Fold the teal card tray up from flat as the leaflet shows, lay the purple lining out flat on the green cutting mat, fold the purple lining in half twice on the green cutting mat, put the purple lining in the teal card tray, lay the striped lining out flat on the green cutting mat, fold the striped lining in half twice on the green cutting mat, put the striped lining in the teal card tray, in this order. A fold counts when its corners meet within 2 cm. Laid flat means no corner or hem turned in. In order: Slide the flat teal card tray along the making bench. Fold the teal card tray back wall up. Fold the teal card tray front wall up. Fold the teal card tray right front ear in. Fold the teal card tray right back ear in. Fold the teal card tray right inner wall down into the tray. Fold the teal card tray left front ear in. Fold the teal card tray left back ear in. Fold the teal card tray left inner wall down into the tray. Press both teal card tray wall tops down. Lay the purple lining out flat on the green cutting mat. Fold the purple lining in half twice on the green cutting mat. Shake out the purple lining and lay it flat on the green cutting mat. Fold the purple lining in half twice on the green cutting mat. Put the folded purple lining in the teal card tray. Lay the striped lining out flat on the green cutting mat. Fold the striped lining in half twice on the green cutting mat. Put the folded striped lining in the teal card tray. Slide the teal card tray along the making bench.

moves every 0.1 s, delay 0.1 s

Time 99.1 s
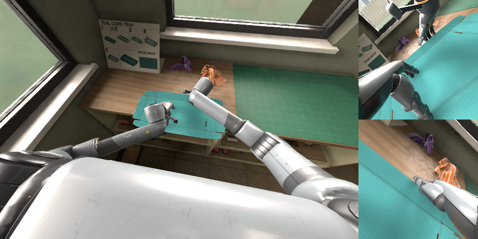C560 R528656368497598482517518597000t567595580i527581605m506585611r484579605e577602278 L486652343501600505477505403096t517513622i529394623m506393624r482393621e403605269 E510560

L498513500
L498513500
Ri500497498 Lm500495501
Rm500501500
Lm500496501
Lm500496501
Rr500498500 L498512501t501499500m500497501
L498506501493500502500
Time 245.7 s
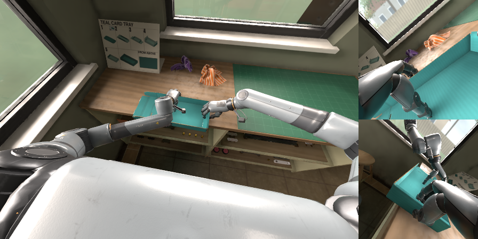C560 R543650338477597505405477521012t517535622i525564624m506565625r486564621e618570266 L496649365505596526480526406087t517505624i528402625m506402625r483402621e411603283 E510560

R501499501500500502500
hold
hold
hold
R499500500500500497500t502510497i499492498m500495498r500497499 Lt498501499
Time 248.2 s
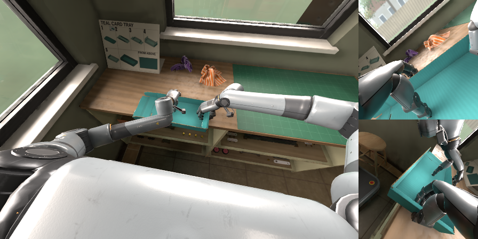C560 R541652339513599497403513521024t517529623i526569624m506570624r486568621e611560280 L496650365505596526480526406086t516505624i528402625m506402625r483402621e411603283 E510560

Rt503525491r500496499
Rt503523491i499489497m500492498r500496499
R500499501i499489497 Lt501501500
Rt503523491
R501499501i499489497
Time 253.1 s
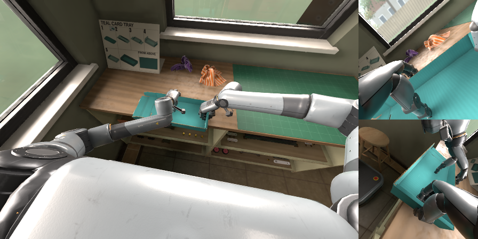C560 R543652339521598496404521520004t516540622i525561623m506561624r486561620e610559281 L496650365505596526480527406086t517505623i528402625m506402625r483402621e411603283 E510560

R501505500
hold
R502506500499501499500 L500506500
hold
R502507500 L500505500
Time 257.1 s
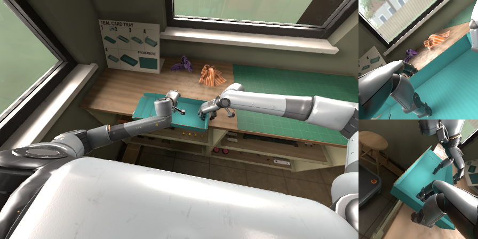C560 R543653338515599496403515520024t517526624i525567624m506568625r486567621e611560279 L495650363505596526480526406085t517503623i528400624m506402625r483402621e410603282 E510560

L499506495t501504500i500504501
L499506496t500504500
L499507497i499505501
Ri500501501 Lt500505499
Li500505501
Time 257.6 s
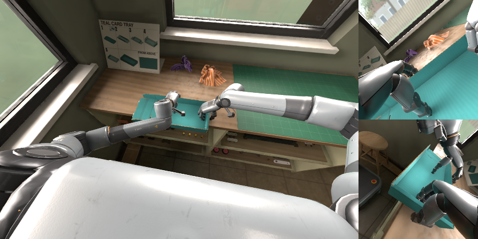C560 R543653338515599496403515520024t517526624i525567624m506568625r486567621e611560279 L495650361505596526480527406085t518503624i528401624m506402625r483402621e410604281 E510560

Lt499505499
Lt499506499
Ri500502500 Li499505501
R500499500t500495500i501507500m500504500r500505500 L499504498t499511498i500500502m500495500r500495500
R500495500t500489500i501514500m500510500r499511500 L499500498t499516495i500496500m500491500r499494500
R500491501t500484500i502519499m500514500r499511500 L498494499t499515495i500495500r499494500
R500489500t500482500i502516500m500517500r499513501 L498486501t500508497i501494499r500495500
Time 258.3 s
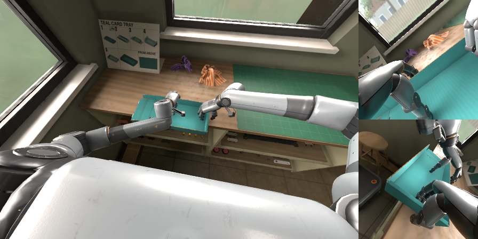C560 R543651338515599496403515520039t516520624i526577625m506574625r485575621e611560279 L495650361505596526480526406096t517515621i528399625m506395625r482397621e409604281 E510560

R500487500t500482500i501515500m500517500r499516501 L497482500501500500500t500498501
R499485500500501501500t500485500i501511500m500515500r499516500 L495480499502500500500t501494502i500498499
R499484501500501502500r499512499 L492480498503500500500
R499484502501500504500 L490480498503500500500t500496501
R497485502502500506500e505494495 L487482496503499500500t500498501i500496499
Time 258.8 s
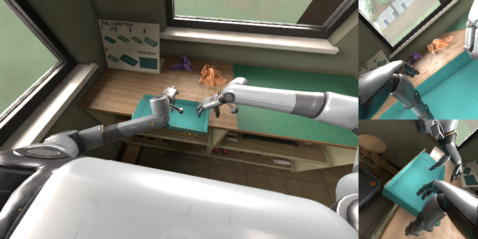C560 R542643338512599497403512521083t516497624i528596625m506596625r483596621e614556277 L492639360505595530480530407096t517514621i529398625m506393625r482393621e405601280 E510560

R495487502502500507500 L485485494e483491494
R492490502501500506500 L482490491502500500500
R489494503500500504500 L481493491502500499500
R486497504501500503500 L479496490502499499500
R483498504501500503500 L478497489502499500500
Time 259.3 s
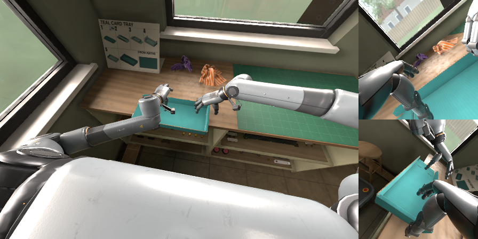C560 R538638340503600499402503521083t516496624i528597625m506597625r483597621e614555276 L483633357506594533481534408096t517513622i529394623m506393625r482393621e397596275 E510560

R483499504501500504500 L477498489502499500500
R483499505501500504500 L478498489502500500500
R483500504 L479497489502500500500e483482483
R483501505500500502500 L478497489502499500500
R483502505 L478497489502499499500
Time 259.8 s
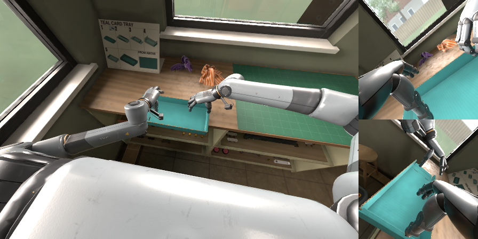C560 R529638342497600500402497521083t516496624i528597625m506597625r483597621e611558280 L471631351506593537482538409096t517513622i529394623m506393625r482393621e388589265 E510560

R483503505 L478497489502499499500
R483503505 L477498489502499500500
R483503505e489501511 L477498488e487477482
R483503505 L478498489502500500500
R484504505 L479499490502499499500
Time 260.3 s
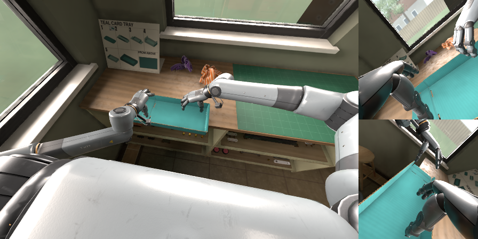C560 R518639345496600500402496521083t516496624i528597625m506597625r483597621e604560286 L458629344506591541484541410096t517513622i529394623m506393625r482393621e379576252 E510560

R486506505 L480502491
R488508504 L481505492501500500500e495486485
R491511503 L482509495
R494513502 L484513497
R496514501 L486515499
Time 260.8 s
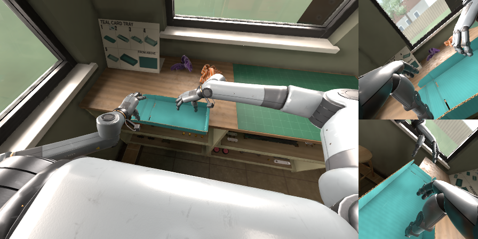C560 R513643347496600500402496521083t516496624i528597625m506597625r483597621e600563289 L448632341506590542484543411096t517513622i529394623m506393625r482393621e377569245 E510560

R498514500 L488515500e502505492
R499512500 L491514500
R499509501 L493511500
R499507500 L495508499
hold
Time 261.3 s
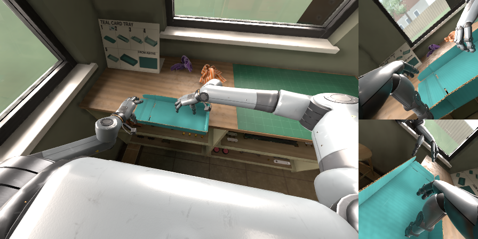C560 R511650348496600500402496521083t516496624i528597625m506597625r483597621e597567290 L443639340506590542484543411096t517513622i529394623m506393625r482393621e378572241 E510560

hold
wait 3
R500499500
L500500500
hold
hold
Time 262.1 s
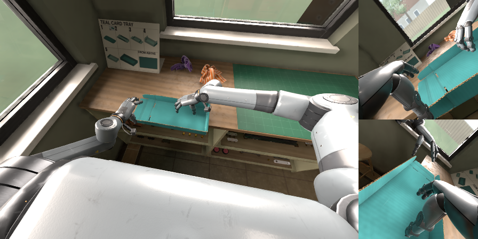C560 R511650348496600500402496521083t516496624i528597625m506597625r483597621e597567290 L443640340506590542484543411096t517513622i529394623m506393625r482393621e378573240 E510560

R500503500
R500507500500500499500
R499511499
R499512500500500499500
R500512500500500498500
R501513500t500502500
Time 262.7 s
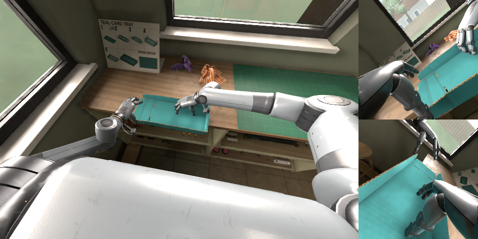C560 R511653348497600501402497521084t517495624i528597625m506596624r483597621e595569291 L443639340506590543484543411096t517513622i529394623m506393625r482393621e378573240 E510560

hold
R503511500t500504500 L500501503500500500500
R503509500m500502501
Rt500505500m500503501 L500501502
Rt500506501
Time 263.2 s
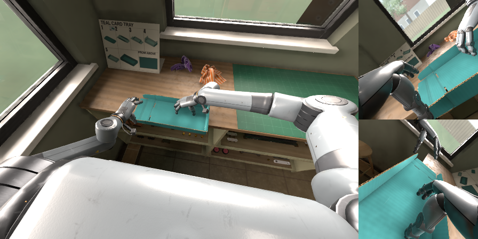C560 R511653348498600501402498521085t517494623i528597625m506596624r483597621e595569291 L443639341506590543484543411096t517513622i529394623m506393625r482393621e378573240 E510560

R502508500
Rt500506501m500502502
hold
Rt500506501
Rt500506501
R501508500
Rt500506501 L499503500
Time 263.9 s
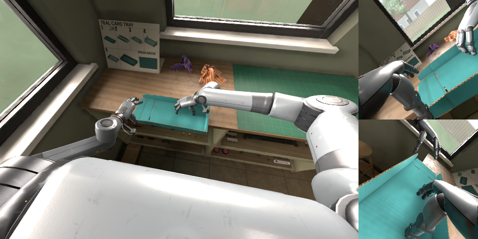C560 R511653348498600502402497521084t517496623i528597625m506597625r483597621e595569291 L443639341506590543484543411096t517513622i529394623m506393625r482393621e378573241 E510560

L498507497
Rt501506502m500502501 L497509498e502504496
L497508505
Rt501506501 L498506512
L500503516
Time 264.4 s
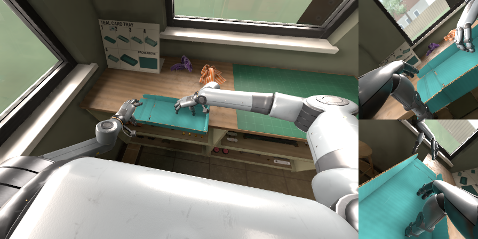C560 R511653348498600501402498521083t517497624i528597625m506597625r483597621e595569291 L442642340506590543484543411096t517513622i529394623m506393625r482393621e379575239 E510560

L501501518
L503500518
L505501517e502505517
L508501518
L511500517
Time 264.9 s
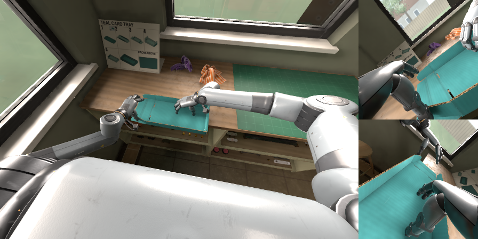C560 R511653348498600501402498521083t517497624i528597625m506597625r483597621e595569291 L443643349506590543484543411096t517514622i529394623m506393625r482393621e379578247 E510560

L514500515
L515501513
L517501511
R501508500 L518501508t500499501
L519501505
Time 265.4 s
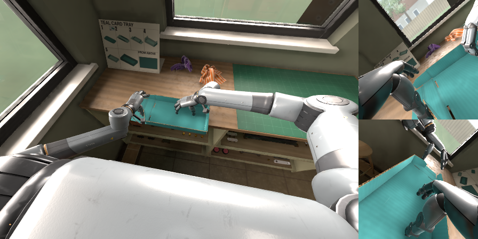C560 R511653348498600501402498521083t517497624i528597625m506597625r483597621e595569291 L450642355506590543485543411096t517514622i529394623m506393625r482393621e382583255 E510560

L519501501e507509509
L518500499
L516500497
L514501495
L512501494t501500500
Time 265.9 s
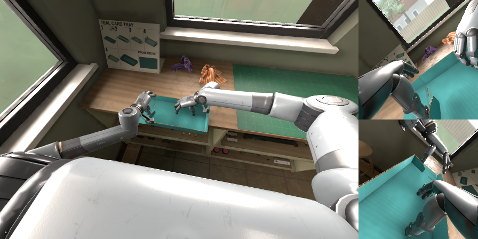C560 R511653348498600501402498521083t517497624i528597625m506597625r483597621e595569291 L460642355506590543484543411096t516512622i529394623m506393625r482393621e386589259 E510560

L511501493
L509501493
Rt500505501 L507502494
L504502496
Lt501500500
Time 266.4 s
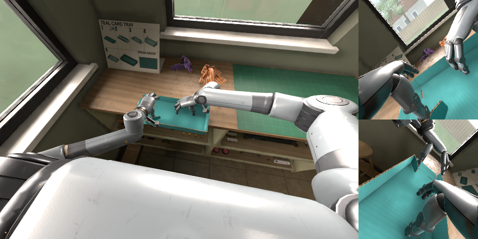C560 R511653348498600501402498521083t517497624i528597625m506597625r483597621e595569291 L466643351506590543484543411096t517512622i529394623m506393625r482393621e388592258 E510560

hold
Lt501499500
hold
Rm500501500
Lt500499500
Rt500504500
Lt500498500
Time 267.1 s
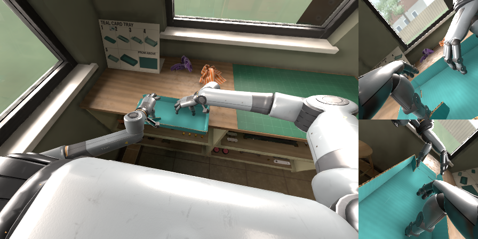C560 R511653348498600501402498521083t517497624i528597625m506597624r483597621e595569291 L466643350506590543484543411096t518510622i529394623m506393625r482393621e388592257 E510560

Rm500501501 L500502503t500498501
hold
hold
hold
Rt501504501 Lt500500499
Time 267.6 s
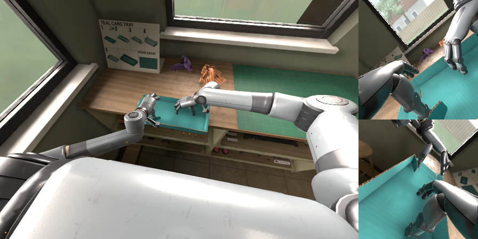C560 R511653348498600501402498521083t517497623i528597625m506597624r483597621e595569291 L466643351506590543484543411096t518508623i529394623m506393625r482393621e388592258 E510560

Lt500501499
hold
Lt500501500
Rm500501502
hold
hold
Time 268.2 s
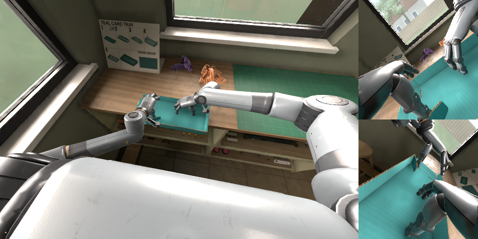C560 R511653348498600501402498521083t517497624i528597625m506597624r483597621e595569291 L466643351506590543484543411096t518508623i529394623m506393625r482393621e388592258 E510560

Rt500504501m500501501
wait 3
Rt500503501
L499501502
L497501505
Rt500501500i500499500m500501500 L493501508
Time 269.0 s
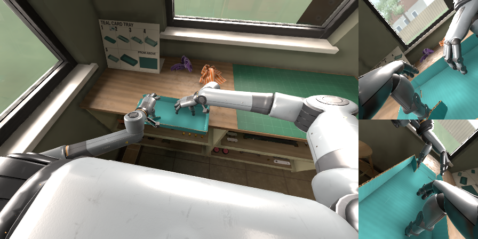C560 R511653348498600501402498521082t517497624i528597625m506596625r483597621e595569291 L466643351506590543484543411096t518507623i529394623m506393625r482393621e388592258 E510560

Rt500504501i500497501m500499500 L489501511e496493504
Rt500507501i500495501m500498500 L486501512t500504500
L483500510t499505499
L481500507
Rt500506501 L480501505
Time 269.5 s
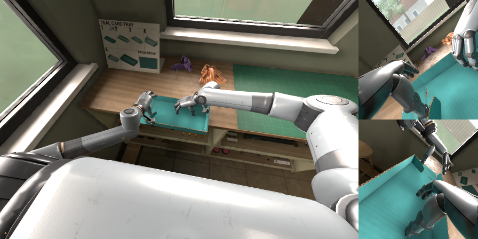C560 R511653348498600501402498521080t517497624i528593625m506596624r483597621e595569291 L459643356506590543484543411096t517511622i529394623m506393625r482393621e385588258 E510560

Ri500499500 L482500503t500501500
L488497502498500500500t500501500
L493494502495500501500
L495492504492499502500
Rt500505500 L495491506489499502500e492471522
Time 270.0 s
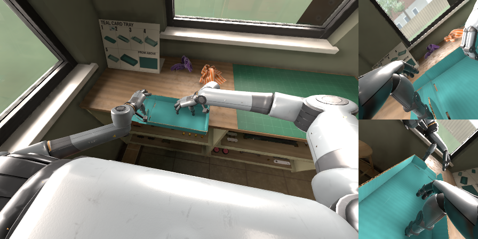C560 R511653348498600501402498521080t517497624i528593625m506596624r483597621e595569291 L452641356506592540484540410096t517513622i529394623m506393625r482393621e382582258 E510560

Rm500499500 L494491508487500502500
L493491512486500503500
Ri501500500 L493493515485500503500
Rt500504501i500501500 L493494517484500503500
R501507500499500499500t500503501 L492495519485500503500
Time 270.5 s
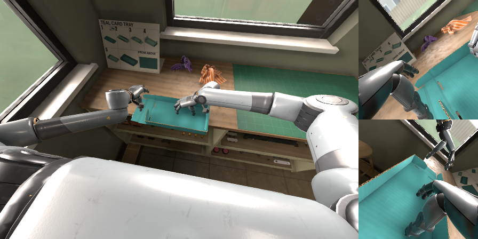C560 R511653348498600501402498521081t517497624i528593625m506597624r483597621e595569291 L448637361501598517483517403096t517513622i529394623m506393625r482393621e380567271 E510560

Rt500502501i500501500m500499501 L493496520485500503500
R501508499t500501500i500502500 L494498519485499502500
L496499517485499502500
R502508499t500504500i500501500 L498503515485500503500
Ri500499500 L500508513485500503500
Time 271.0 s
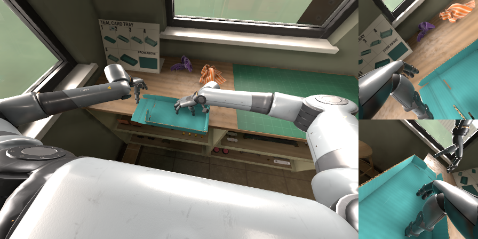C560 R511653348498600501402498521082t517497624i528595625m506596624r483597621e595569291 L444635370496599486484486402096t517513622i529394623m506393625r482393621e386564287 E510560

L503511509487500502500
Rt500503501 L505513506489500502500
Ri500501500 L505513504492500502500
Rt500502501 L504512502494500501500
Rt500501500 L503508501
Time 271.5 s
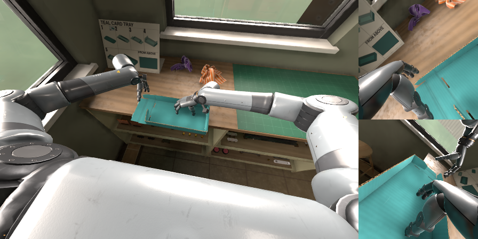C560 R511653348498600501402498521082t517497624i528595625m506596624r483597621e595569291 L446640372493594466484465408096t517513622i529394623m506393625r482393621e394569295 E510560

Rt500503500i500499500
Rt500506501i500497500m500499501
hold
Rt500505501i500499500 L499501500
Rt500503500i500501500 L496504496
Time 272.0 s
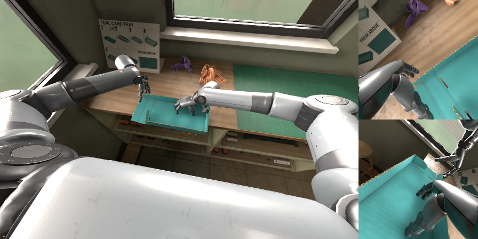C560 R511653348498600501402498521081t517497624i528593625m506596624r483597621e595569291 L447641372492593465484464408096t517513622i529394623m506393625r482393621e394569296 E510560

Rm500499501 L494507492
L493505489
Rt500502501m500500501 L494502488e491491491
Ri500501500 L496500485
Rt500501500 L498500482
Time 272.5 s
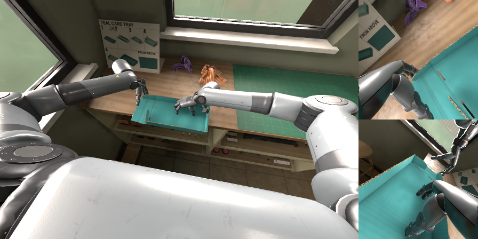C560 R511654348498600501402498521082t517497624i528594625m506596624r483597621e595569291 L444643367492593465484464408096t517513622i529394623m506393625r482393621e391568292 E510560

Rt500502500 L501501481
Rt500506500i500498500m500499500 L503501482
L506500484
Rt500505501 L509501484
Rt500504501i500499500m500499501 L512501486i500501501
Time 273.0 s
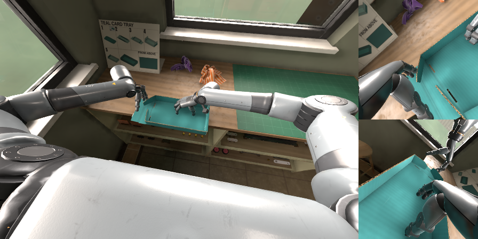C560 R511654348498600501402498521082t517497623i528594625m506596624r483597621e595569291 L445643357493593465484464408096t517513622i529393623m506393625r482393621e387564287 E510560

Rt500503501i500501500 L514501488
Rt500502500m500500501 L516501490i500502501
L517501493
L517501496
Rt500501500 L517501498
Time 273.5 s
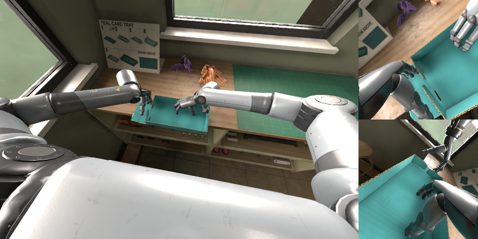C560 R511654348498600501402498521082t517497623i528595625m506596624r483597621e595569291 L453643351492593465485464408096t517513622i529395624m506393625r482393621e387566286 E510560

L517501501
L515501503i500499500
L513501504
L512501505
L510500505
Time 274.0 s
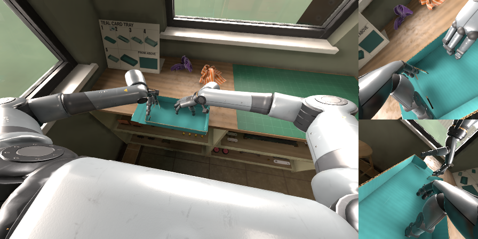C560 R511654348498600501402498521082t517496623i528595625m506596624r483597621e595569291 L461643351492593465485464408096t517513622i529395624m506393625r482393621e391570290 E510560

L508500505i500498499
Li500497499
hold
Li500496498
Li500497499
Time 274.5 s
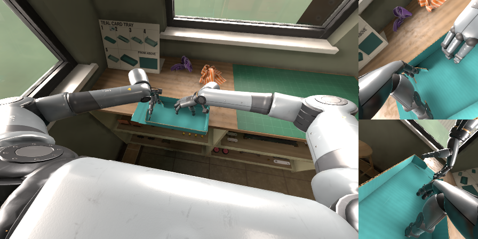C560 R511654348498600501402498521082t517496623i528595625m506596624r483597621e595569291 L464643352492593465485464408096t517513622i529394624m506393625r482393621e393572292 E510560

hold
hold
Li500497499
hold
L501501502
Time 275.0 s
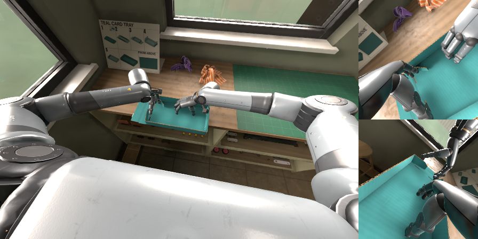C560 R511654348498600501402498521083t517496623i528595625m506596624r483597621e595569291 L464643352492593465484464408096t517513622i529392623m506393625r482393621e393572292 E510560

Li500499500
Li500501500
hold
L498501500
L495501498
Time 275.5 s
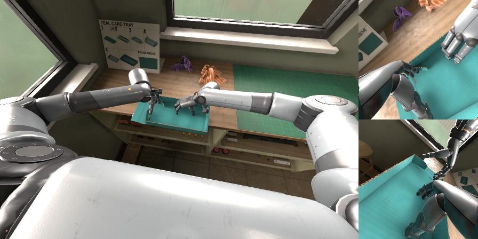C560 R511654348498600501402498521083t517496623i528595625m506596624r483597621e595569291 L464643352492593465484464408096t517513622i529394623m506393625r482393621e393572292 E510560

L490501496i500500501
L486501496i500501501
L483500498i500501500
L481501500
L480501503i500499500
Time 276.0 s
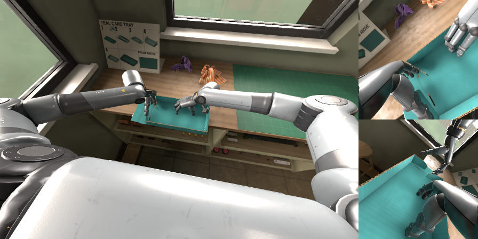C560 R511654348498600501402498521083t517496623i528595625m506596624r483597621e595569291 L457643350493593465484464408096t517513622i529395624m506393625r482393621e389569289 E510560

L480501506
L483499507500501500500
L488494506502503500500
L491490505503505499500
L492487504505507499500e493483493
